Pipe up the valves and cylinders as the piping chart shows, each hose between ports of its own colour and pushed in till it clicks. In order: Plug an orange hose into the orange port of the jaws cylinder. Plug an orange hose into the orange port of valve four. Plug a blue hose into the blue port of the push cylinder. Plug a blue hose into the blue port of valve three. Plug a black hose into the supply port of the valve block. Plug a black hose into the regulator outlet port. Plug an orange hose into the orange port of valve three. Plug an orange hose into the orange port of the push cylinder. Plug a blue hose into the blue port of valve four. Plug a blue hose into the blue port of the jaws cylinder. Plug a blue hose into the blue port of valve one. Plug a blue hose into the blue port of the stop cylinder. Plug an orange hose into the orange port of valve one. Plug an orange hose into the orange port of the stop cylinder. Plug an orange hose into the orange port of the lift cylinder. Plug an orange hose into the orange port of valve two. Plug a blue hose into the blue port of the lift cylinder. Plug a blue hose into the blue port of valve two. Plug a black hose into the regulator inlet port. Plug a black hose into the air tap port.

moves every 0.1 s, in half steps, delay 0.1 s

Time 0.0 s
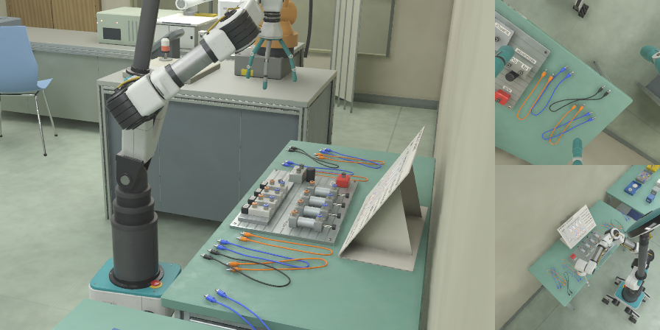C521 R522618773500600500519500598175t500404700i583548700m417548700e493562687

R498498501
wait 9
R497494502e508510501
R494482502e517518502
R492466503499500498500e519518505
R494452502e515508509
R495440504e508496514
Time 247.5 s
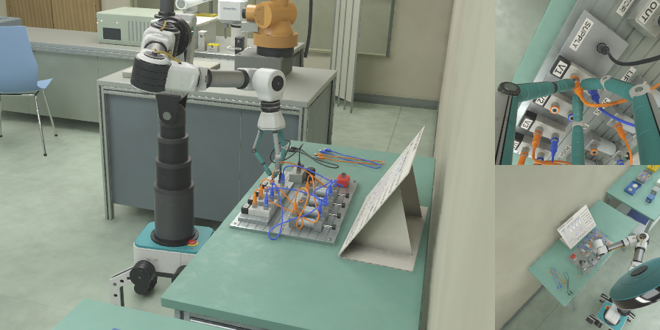C521 R524674695503600498596497473009t500489698i509506699m491506699e438588662

hold
Rt500502499
hold
Ri494498498m505498498
R498498501503500500500t500507497i488494495m511494495
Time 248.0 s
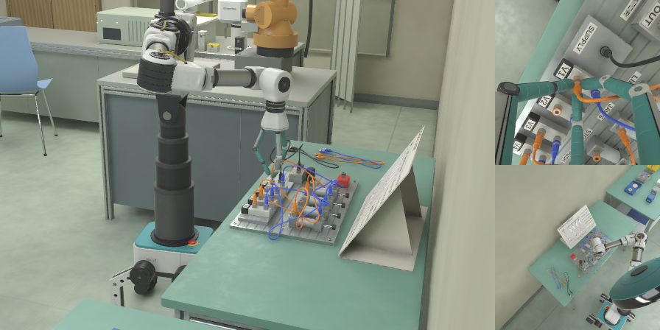C521 R524674695500600500596500473009t500489698i509505699m491505699e439588662

R497498500508500501500t500514494i480489490m520489491
R496502498510500503500t500516493i476487488m524487489
R497508500t500515494
R497510502i476487489
hold
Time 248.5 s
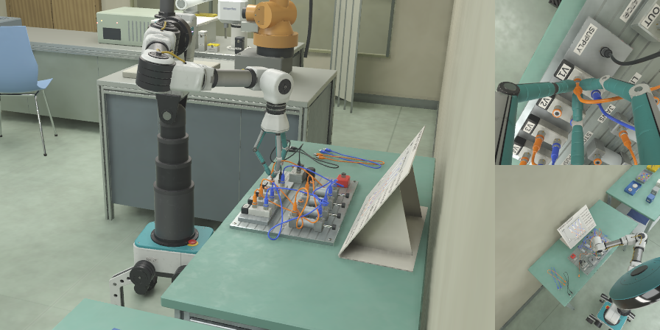C521 R524675695499600504596502473006t500491697i508505698m491505698e439588662

R497506502t500514495
hold
hold
hold
R495506504498500497500
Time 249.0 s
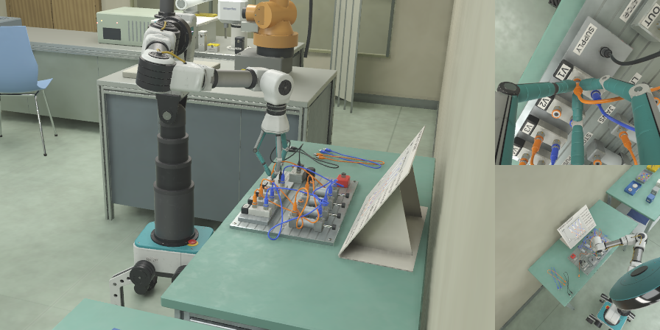C521 R524675695499600504596502473006t500491697i508505698m491505698e439588662

R494506505495500491500
R492510506
R492516503
R495520504
R497522502i475488488
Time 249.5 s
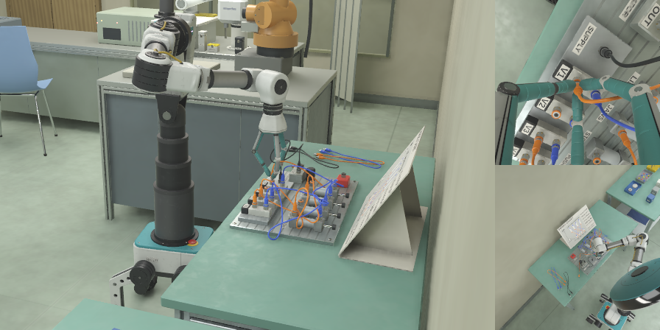C521 R524676695504600502596497473006t500491697i508505698m492505698e436588662

R494522502
Ri476486489m523486489
hold
hold
R497504502t500507497i488493495m512493495
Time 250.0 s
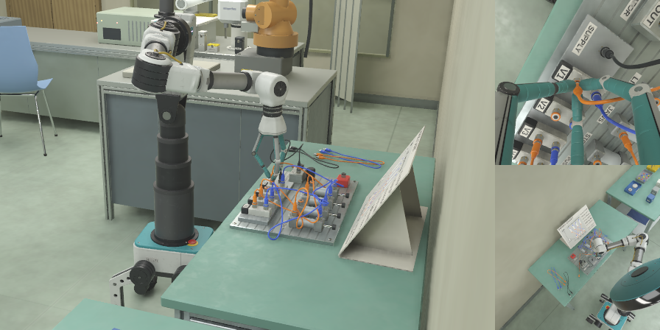C521 R524677695504600502596497473006t500491697i508504698m491505698e436589662

R497498502500500500500t500501500i499500500m500500501
R500496503t500499500i501500500m499500500
R498494504t500499500i501501500m499501500
R500492503
R500488503
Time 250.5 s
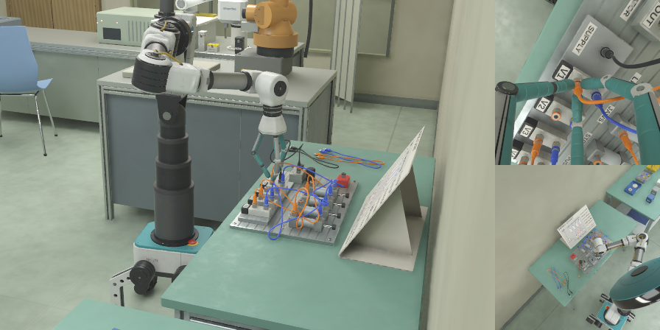C521 R524677695504600503596497473011t500489697i510506698m489506698e436588662

R498474501
R500460503
R500440503
R499426506t500499501i502501500m499501500
R500404510t500497502i503502501m498501501
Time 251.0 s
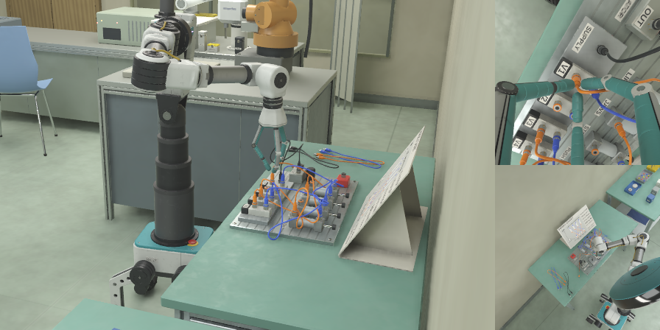C521 R524667695504600502596497473011t500489697i511506698m489506698e435587662

R506390521501504502500t500496502i503502501m497501501
R517400550504512505500t500497501i502501501m498501501
R530422581509522508500
R540454606511528511500t500499500m499501500e594490513
R544476618513532513500
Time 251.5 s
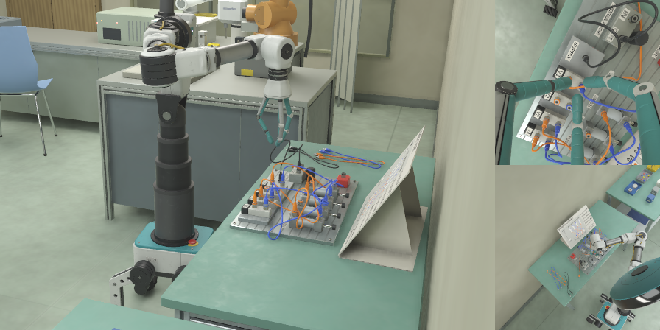C521 R528648708501600506593501463018t500485699i513508699m486508699e446584663

R545490622511532514500
R544496623511532514500
R545498622510532513500
R544500623510532513500e597502539
R544506623510532513500e592502542
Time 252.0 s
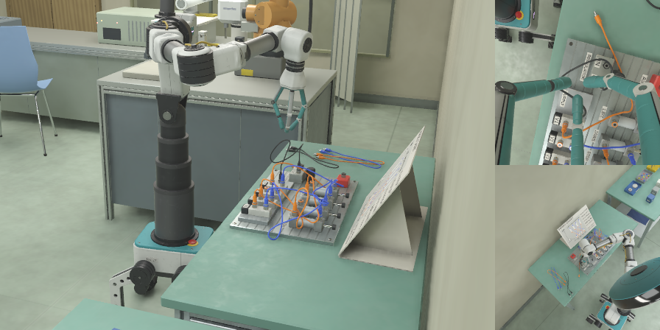C521 R538647735493599515580515442019t500484699i513508699m486508699e470584670

R543516619511532514500
R539542607510532515500
R532572586510532515500
R522602557507530515500
R511618530507530515500
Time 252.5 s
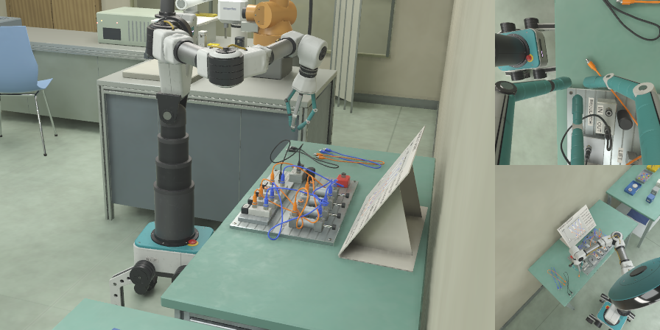C521 R546659758485596524561528426019t500484699i513508700m486508699e487589680

R503626510507524512500e501558507
R500624503505518509500e497554505
R498604501502510503500e497544505
R497576502
R498542501
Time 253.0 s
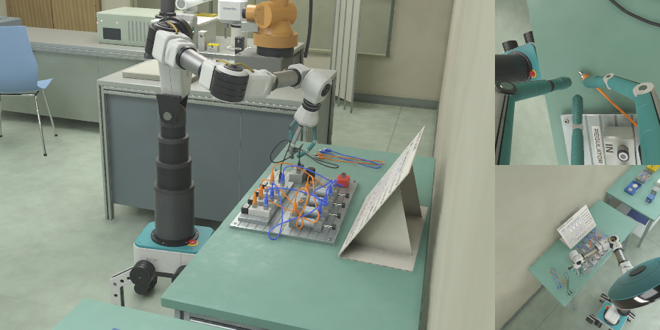C521 R546684759482594529549535420019t500484699i513508700m486508699e488601682

hold
hold
hold
hold
R504506499500508500500i498499499m501499500
R509514498500514500500t500503499i494497498m505497498
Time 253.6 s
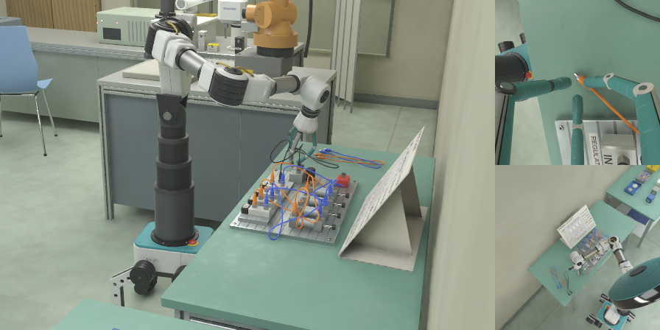C521 R547687759483594529548534419019t500484699i513508699m486508699e488602682

R509520498t500500501i499499500m501499500
R504518502t500503499i497498499m503498499
R501514504t500500501i502501501m499501501
R498510507t500503499i497498499m503499499
R495508507t500499501i502501501m499501501
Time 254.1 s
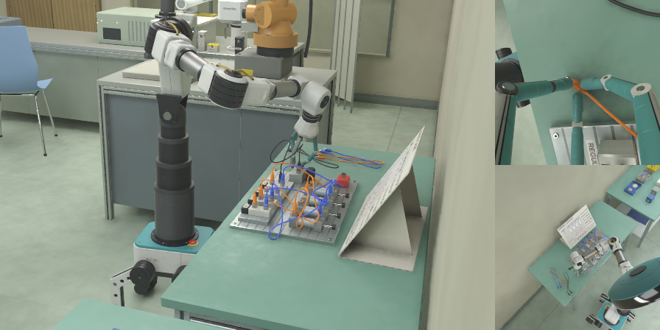C521 R548691759484594530544534417012t500487699i510506699m489507699e488604683

R495506507i502501501
R495504509i503502501m498501501
R495504509
R495504509
R493504508i498499500m502499500
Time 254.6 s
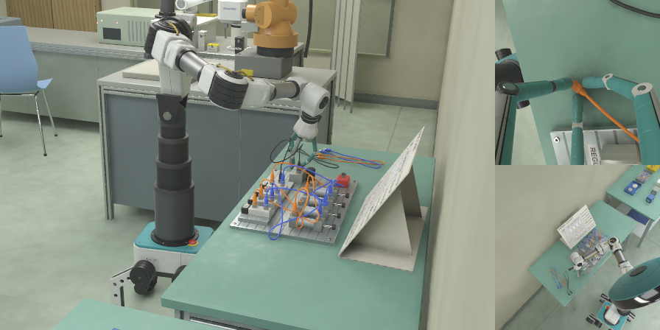C521 R547692760484594531544534417016t500486699i513507699m488507699e488605683

R493504508i496498500m504498500
R493504508i496498500m504498500
Ri496497500m500499500
R497502505t500504499i496498498m504498498
R497496505i495497498m505497498
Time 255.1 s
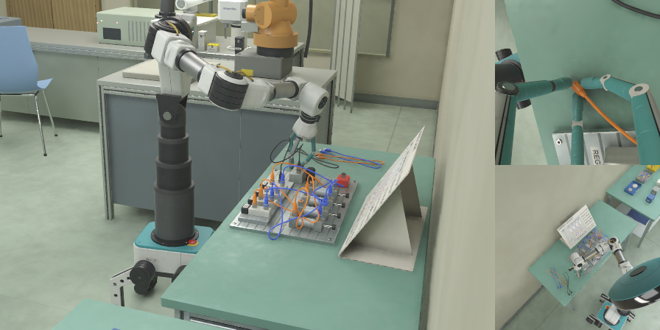C521 R547692761484594531544534417013t500486699i510506700m489506700e488605683

R497486505t500504499
R498466504
R498452501
R498460501i495498498
R498478501
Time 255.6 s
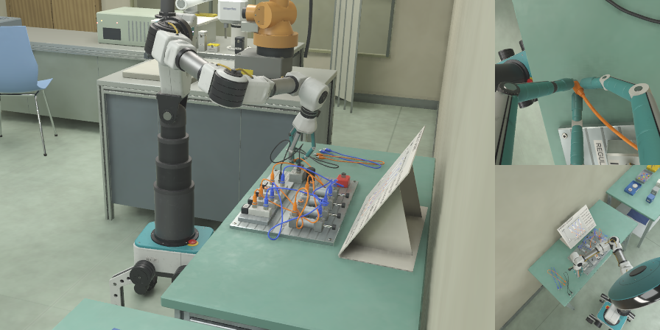C521 R547686761484594530544534417010t500488699i510505699m490505699e487602682

hold
Rm505499498
hold
R498494501
R504472499
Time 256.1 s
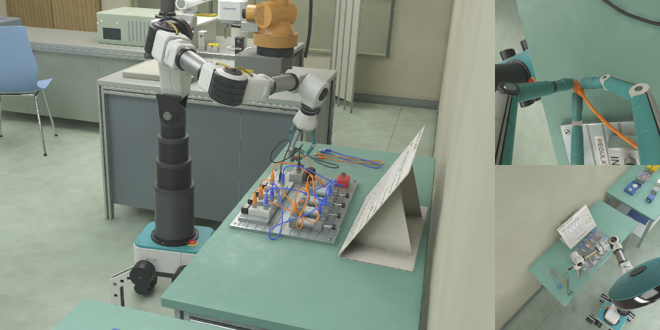C521 R547685761484594530544534417010t500488699i510505699m490505699e488602682

R511444494498502501500i495499498
R517412489498504501500e503458495
R524394481494510502500e508446497
R531390468489520506500e509440498
R540396453483528508500
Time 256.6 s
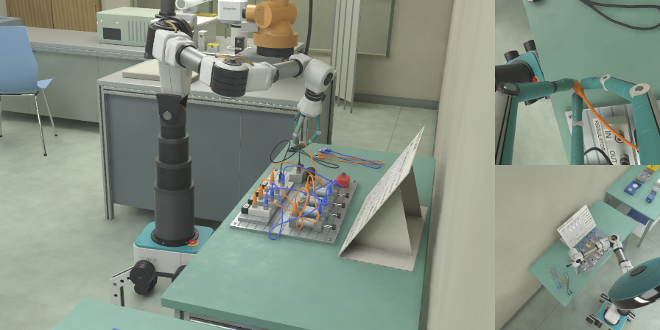C521 R551667757485595528538532413010t500488699i510505699m490505699e489593682

R550408438480534510500
R555422424479536509500
R553434412479538509500
R550446405479538509500
R540460395479538506500i494498498
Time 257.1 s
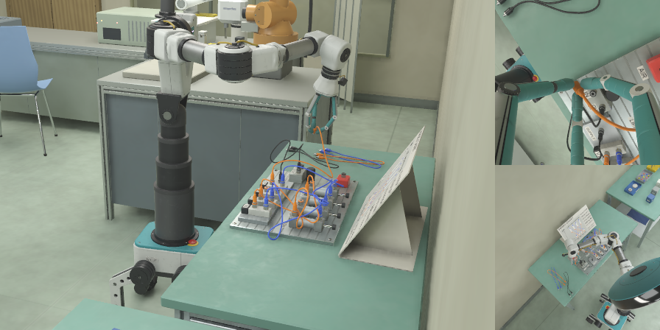C521 R563651739484597519510520403010t500488699i510505699m490506699e492583684

R527474389478538505500
R512488383478538505500e486484488
R503496381478538505500e480488485
R494504380478538502500m506499498e474492480
R489508379477538500500
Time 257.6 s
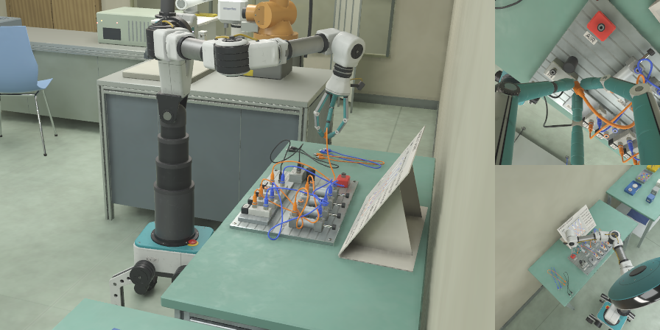C521 R567648712484598508480505402010t500488699i510505699m490506699e489579681

R478508382477538500500
R472510384478538502500
R465510388479538499500
R458512388479538499500e452500472
R449512390478538497500
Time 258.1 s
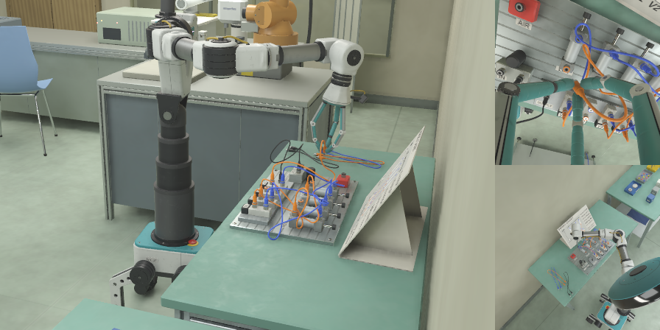C521 R561651684485599497452490413010t500488699i510505699m490506699e480580675

R444514394479536496500
R435522401482532496500
R428532412488524497500
R432556429492514499500
R444576448
